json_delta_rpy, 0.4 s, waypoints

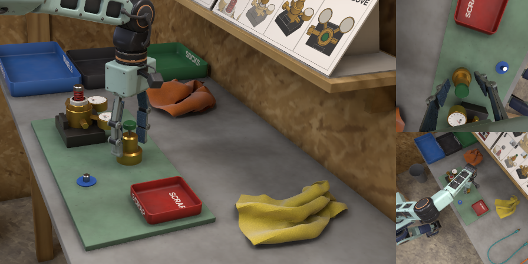R 599 -88 60, 0 0 -100, -86 -51 0, 71. Camera 230 -1071 609, 43 79 -44, 89 -45 7

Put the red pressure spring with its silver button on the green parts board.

{"arm": {"position": {"x": -5.1, "y": 12.7, "z": 89.6}, "rotation": {"roll": -0.3, "pitch": 0.4, "yaw": -41.8}}}
